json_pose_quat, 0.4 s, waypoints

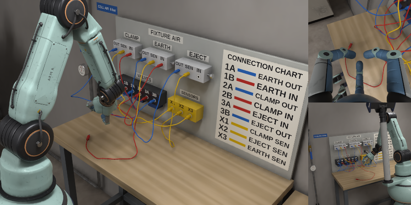R 388 182 169, 29 64 -71, 67 -67 -33, 21, tips 0 -18 132, 16 9 132, -16 9 132. Base. Camera -397 -860 880, 64 61 -46, 69 -72 0
{"arm": {"position": [0.388, 0.182, 0.169], "rotation": [0.275, -0.876, -0.299, -0.259], "gripper": 0.021, "thumb": [0.000, -0.018, 0.132], "index": [0.016, 0.009, 0.132], "middle": [-0.016, 0.009, 0.132]}, "base": [0.000, 0.000, 0.000]}

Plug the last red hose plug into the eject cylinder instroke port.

{"arm": {"position": [0.362, 0.212, 0.119], "rotation": [0.332, -0.925, 0.047, -0.178], "thumb": [0.000, -0.018, 0.133]}}
